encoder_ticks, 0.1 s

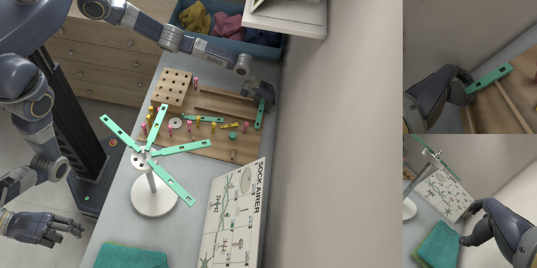R joints 105 18 -10 109 85 -108 -65, 255 -475 1046, 59 -2 -81, 80 21 57, 70, tips 15 4 125, 24 89 126, 6 89 125, -10 40 66, -21 39 60. L joints 19 54 -42 32 31 -43 3, 713 258 821, 1 0 -100, -100 0 -1, 16, tips 15 -31 124, 24 -62 125, 7 -62 125, -10 -41 58, -21 -41 53. Torso joints 627. Base. Camera 623 -575 1893, -10 50 -86, 97 25 3
3247,2252,1931,3288,3015,818,1309,70,15,4,125,24,89,126,6,89,125,-10,40,66,-21,39,60,2259,2668,1575,2413,2404,1561,2086,16,15,-31,124,24,-62,125,7,-62,125,-10,-41,58,-21,-41,53,627,0,0,2048

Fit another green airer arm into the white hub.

3247,2252,1931,3288,3015,818,1309,71,15,4,125,24,89,126,6,89,125,-10,41,66,-21,39,60,2267,2671,1576,2435,2402,1539,2089,2,18,-53,116,22,-51,121,6,-50,120,-10,-41,57,-21,-41,52,627,0,0,2048
